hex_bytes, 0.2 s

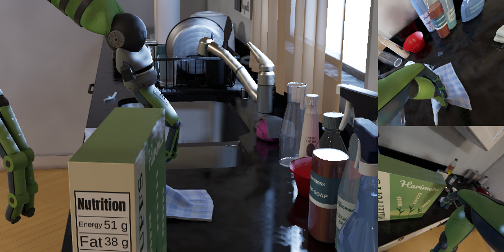R -219 241 612, 0 100 0, 78 0 -63, 118, tips 15 -28 141, 23 110 144, 6 110 144. L -92 399 1149, -34 94 -2, -94 -34 -6, 3, tips 14 -33 146, 23 -49 143, 6 -53 144. Camera 1408, 0 27 96, 100 0 0

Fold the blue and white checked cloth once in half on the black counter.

8008008008008008000008008008008008008008008008007F07637967557DD82FFFF800800800800800800800800800
